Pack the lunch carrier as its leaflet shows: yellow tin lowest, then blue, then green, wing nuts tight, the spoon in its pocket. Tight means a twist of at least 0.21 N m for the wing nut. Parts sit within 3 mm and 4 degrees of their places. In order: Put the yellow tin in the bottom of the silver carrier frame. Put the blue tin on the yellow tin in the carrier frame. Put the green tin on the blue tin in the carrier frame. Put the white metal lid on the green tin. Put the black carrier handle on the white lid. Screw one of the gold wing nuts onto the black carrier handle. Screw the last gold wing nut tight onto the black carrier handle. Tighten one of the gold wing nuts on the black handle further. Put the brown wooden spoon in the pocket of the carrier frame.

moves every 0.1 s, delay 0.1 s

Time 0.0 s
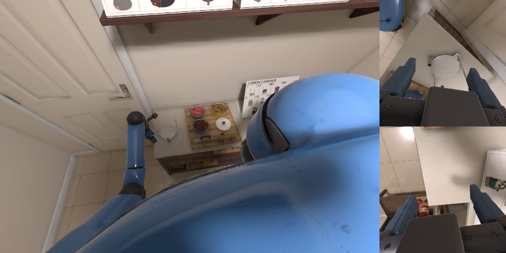C560 R627687364503600505473496596094e572642302 L440686338502599512436492576094e445645253

hold
B502496494
B507485479
B511474463
B513468456
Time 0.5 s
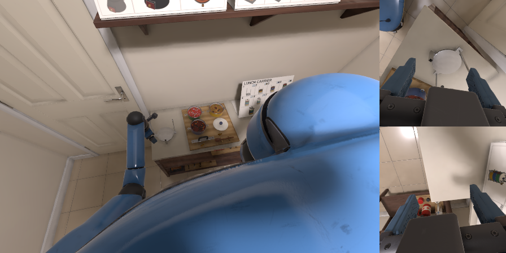C559 R628685365504600506473495596094e574642305 L441686339502599513436492576094e448646255

B512471460
R503503502 L503500502 B508482475
hold
hold
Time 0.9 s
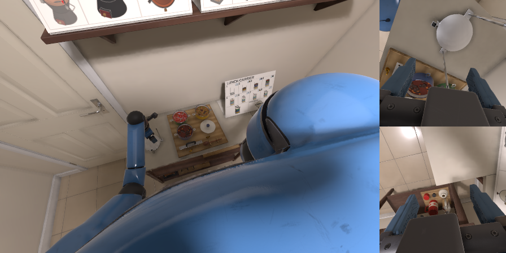C561 R625689362502600504473496596094e568641298 L438686336500599511436492576094e441645249

hold
hold
hold
hold
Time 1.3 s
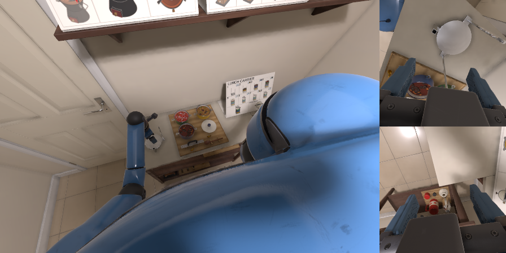C560 R628686364504600506473495596094e573642304 L440686339502599512436492576094e447646255

hold
hold
hold
hold
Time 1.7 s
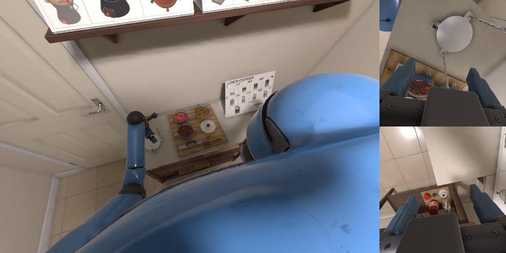C560 R627687364503600505473496596094e572642302 L440686338501599512436492576094e445645253

R492500501500501501460 L494499496500504501500 B500500500
R486505506500503502460 L490498494501509503500
R475509512500506503460 L481496489501515505500
R462510514500509505500 L471493483501521506500
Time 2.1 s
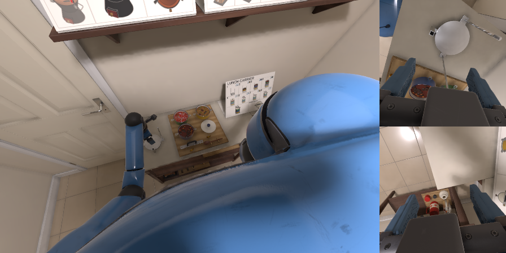C560 R620689366501600505478495597087e569643302 L434685335499599513447488584094e444647250

R451510515500510506460 L464492478502525507500
R446510515500511506460 L461492476503527508500
R446510517501512506467 L460492476502528508500
R447512518501512506500 L462492477502528509500
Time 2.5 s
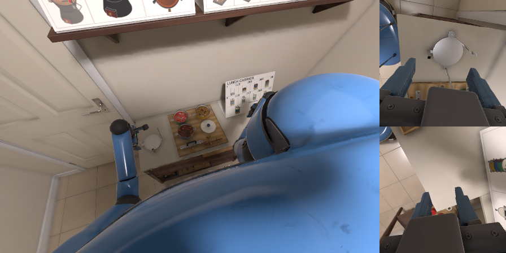C560 R598693373493600506495494600030e562645302 L419682325494598518486481597094e442650242

R448513519501511506500 L464492478502528509500
R448514519500511507500 L464492479502528509500
R447513519500512507500 L463492478502528509500
R447511518501512507500 L463492477502527508500
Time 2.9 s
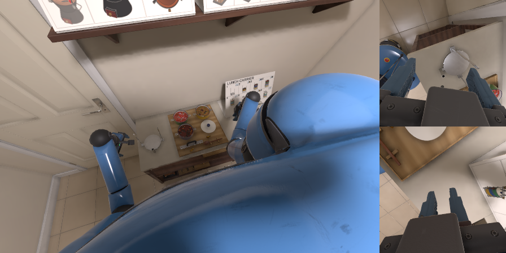C560 R574699381485599508513494599026e554646302 L402678315491596525530478593094e439651233

R447511517501511506500 L463492477502527508500
R447511518501511506500 L463492477502528509500
R447512519501512507500 L464492478502528509500
R447512519501512507500 L464491478502528509500
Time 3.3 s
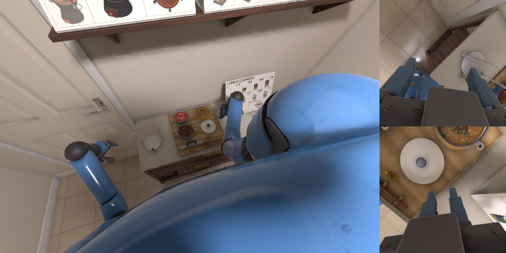C560 R551705389478597512531495595026e549647304 L386675305491594533567481572094e438652229

R448512519500511507500 L464491478502528509500
R449511519501511506500 L464492478502527508500
R454510517501510505500 L464492477502527508500
R461508514501508505500 L464492477502527509500
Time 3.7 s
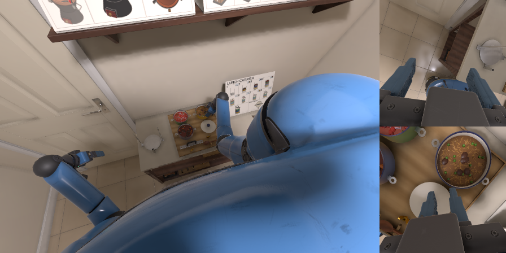C560 R527710397472594517548499588026e543645307 L368670294495591540594491532094e431651228

R474504510501506504500 L468493479502525508500
R486502505501504502500 L473493482501522507500
R495501503 L482495487500515505500
L490497493500509503500
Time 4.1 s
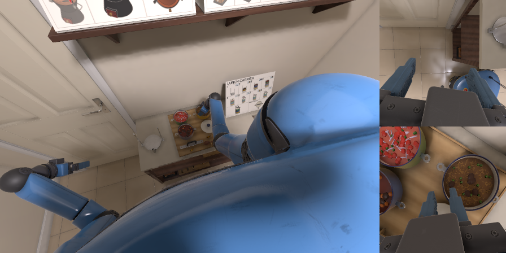C560 R521711400470594519552499585026e541644309 L359668287499590543600498505094e424649229

R501500500 L495498497
hold
hold
hold
R499504501
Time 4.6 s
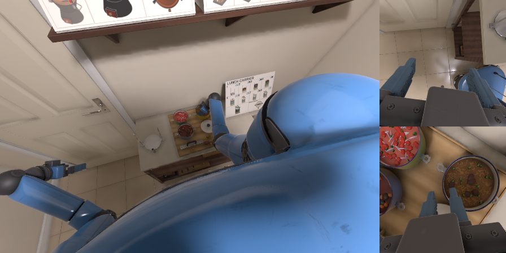C560 R521712400470593519552499585026e541644309 L357668287499590543600500502094e422649229

R498510502
R497515504499499501500
R497518505
R498516503
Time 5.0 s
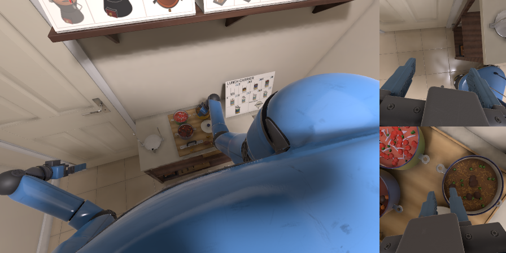C560 R520717401469593518551500586026e540642314 L357668287499590543600500502094e422649229

R499512501
R499509500
R500506500
R500503500
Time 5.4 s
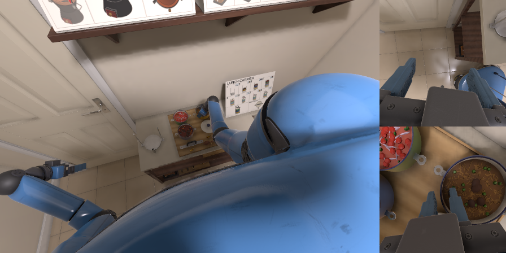C560 R520722401469593518551501586026e540641315 L357668287499590543600500502094e422649229

hold
hold
R500500500500500500475
hold
hold
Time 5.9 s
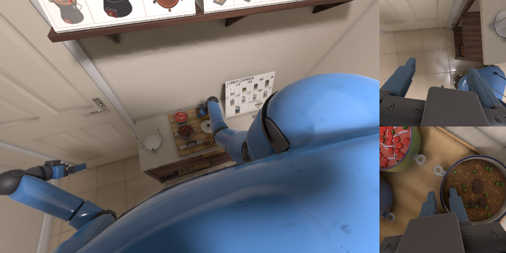C560 R519723401469593518551500586026e540641316 L357668287499590543600500502094e422649229

hold
hold
hold
hold
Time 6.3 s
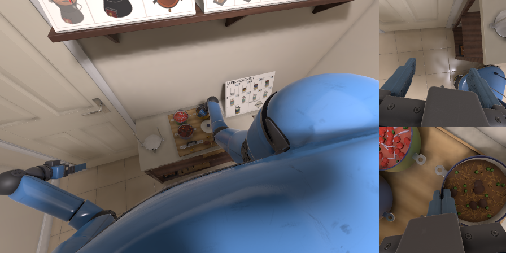C560 R519723401469593518551501586006e540641316 L357668287499590543600500502094e422649229

hold
R500494500
R499486499
R493475497
R486467491
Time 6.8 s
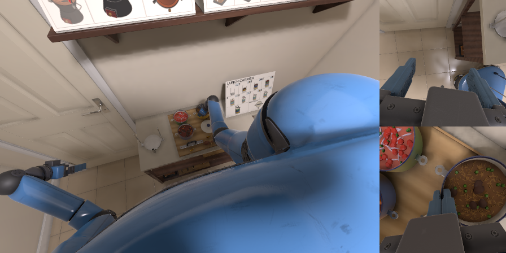C560 R518717400469593517551501586006e540642312 L357668286499590543600500502094e422649228

R476465484
R468466479
R464467477
R463467477
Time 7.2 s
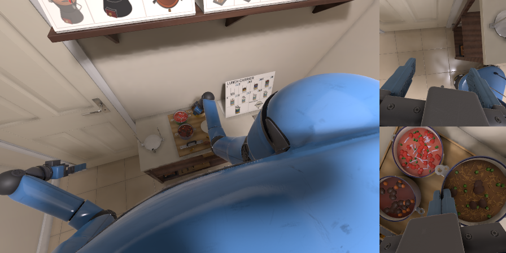C560 R506703392469594518552501586006e536647303 L357668287499590543600500502094e422649229

R463467477
R463468477
R463468476
R463468476501500500500
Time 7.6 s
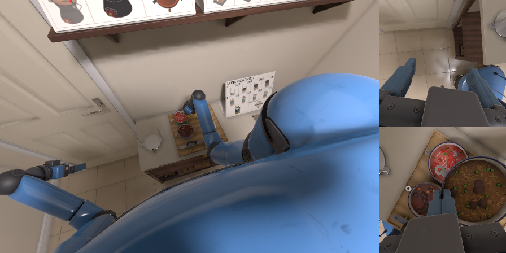C560 R488688381469594518552501586006e533649297 L357668287499590543600500502094e422649229

R462470475
R460473475
R459477474
R458479473
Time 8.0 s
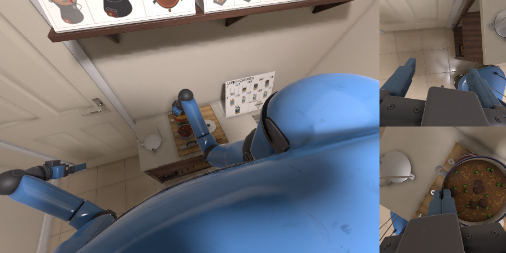C560 R473678371470594518552500585005e528649294 L357668287499590543600500502094e422649229

R457483473
R456486472
R456489471
R456492472
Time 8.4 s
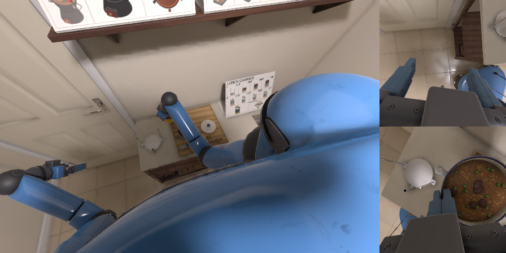C560 R454672359470594518552500585005e521648293 L357668287499590543600500502094e422649229

R457496472500500500500
R456497471
R456498471
R457499471501500500500
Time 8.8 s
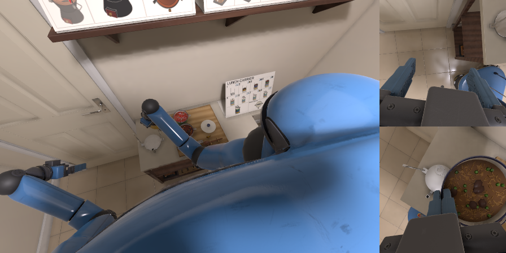C560 R434672346470594518552501585005e512646291 L357668287499590543600500502094e422649229

R463501475
R471503480
R482504487
R490503494
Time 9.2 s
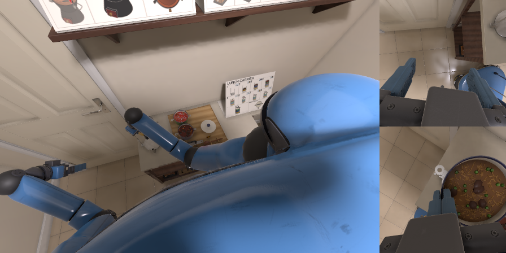C560 R421673337470594518552500585005e506643290 L357668287499590543600500502094e423649229

R497501498
hold
hold
hold
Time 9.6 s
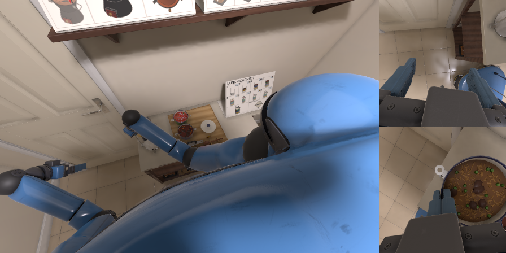C560 R420674337470594518552501585005e505643289 L357668287499590543600500502094e422649229

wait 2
R503501497502499499500
R506504494502498499500
R505509494
R503512497501499500500
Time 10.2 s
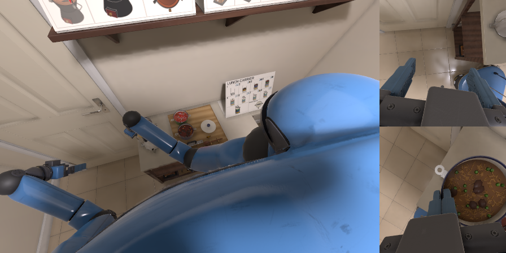C560 R422676335470594519551499586005e507644288 L357668287499590543600500502094e422649229

R501512499
R501510500
R500509500
R500509500
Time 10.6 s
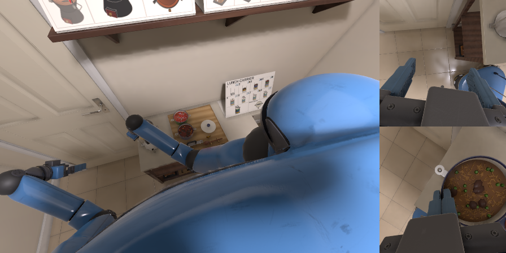C560 R422682335470593519550499587005e508645287 L357668287499590543600500502094e422649229

R501512499
R501517499
R501526500
R501532500
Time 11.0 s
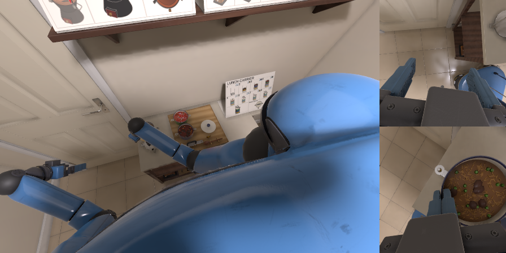C560 R422691335470593519550499587005e510646287 L357668287499590543600500502094e422649229

R501536500
R501536500
R501535499
R501534499
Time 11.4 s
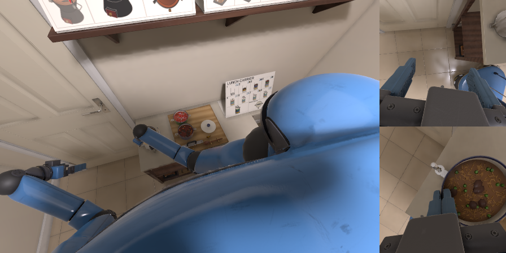C560 R422705335470593518550499587005e510646286 L357668287499590543600500502094e422649229

R501531500
R501526500
R501519500
R500512500
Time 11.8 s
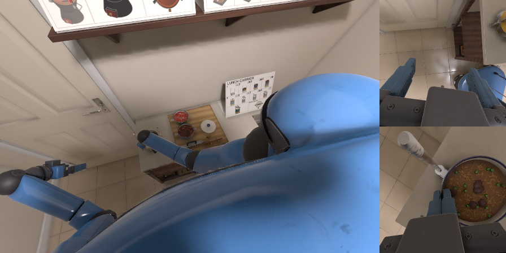C560 R422719335470593518550499587005e508645287 L357668287499590543600500502094e422649229

R500507500
R501506500500500500515
R501503500
hold
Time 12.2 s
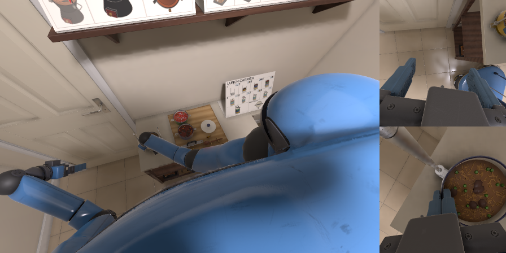C560 R422723335469593518550500587006e507644288 L357668287499590543600500502094e422649229

R501500499
hold
hold
R500500500
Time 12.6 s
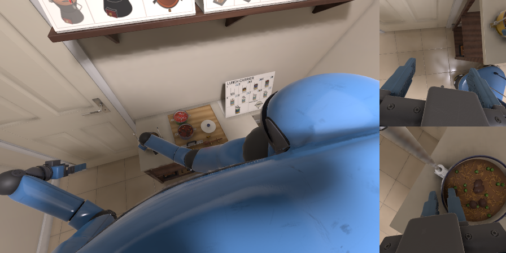C560 R422723335470593519550499587020e507645288 L357668287499590543600500502094e422649229

hold
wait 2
R501494500
R503488500500500500506
R511481499
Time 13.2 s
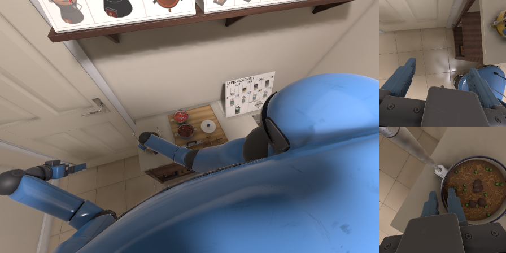C560 R423721335470593519550499587020e509645287 L357668287499590543600500502094e422649229

R521476499
R533475500499500499500 L501499500
R542476501499501498500
R547481502
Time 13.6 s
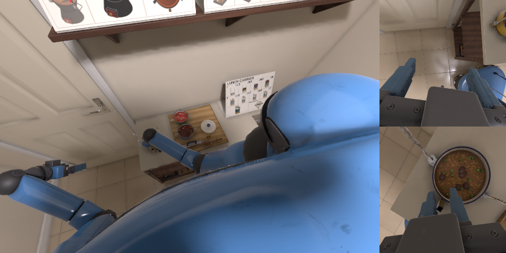C560 R436710335471594518550499586026e521650283 L357668287499590543600500502094e422649229

R549486505499501499500
R549492509
R549496513499500498500
R549501516499500498500
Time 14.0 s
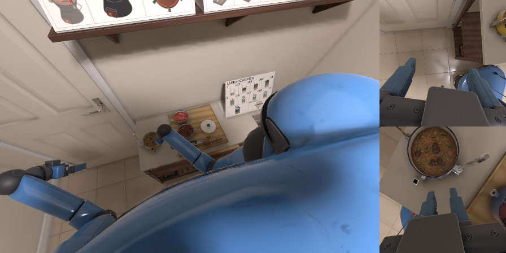C560 R457706339472595517551500586026e534653277 L357668287499590543600500502094e422649229

R548504518499501498500
R546507521
R543508523500501499500
R537508521500501499500
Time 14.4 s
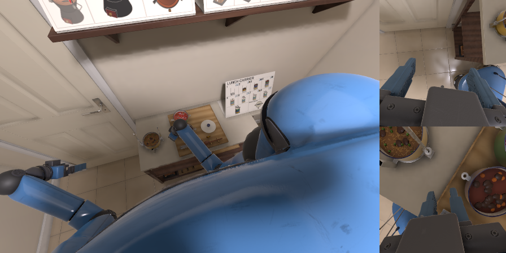C560 R477708348474595516552500586026e539653273 L357668287499590543600500502094e422649229

R528507517
R518505512500500498500
R510503507
R505501503
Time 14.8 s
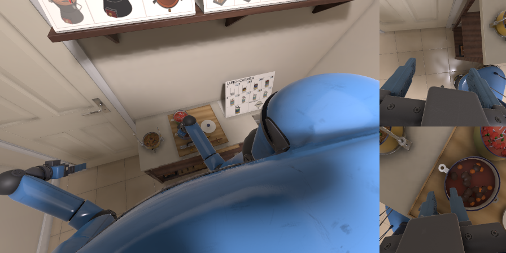C560 R486710353475596516552500586026e539653274 L357668287499590543600500502094e422649229

R502500501500501500500
hold
hold
R499505501
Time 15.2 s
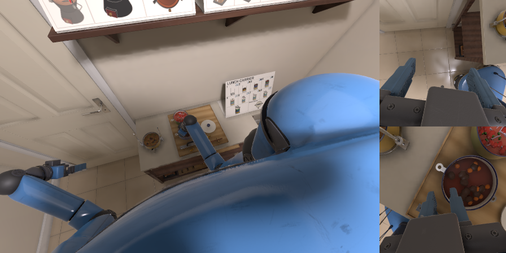C560 R486711354475596516553500585026e539653274 L357668287499590543600500502094e422649229

R498511502500499500500
R498517502
R498521502
R498519502
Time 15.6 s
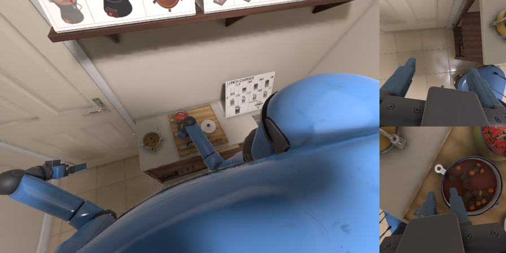C560 R485718354475596515552500586026e538653276 L357668287499590543600500502094e422649229

R498513501
R499509500
R500507500
hold
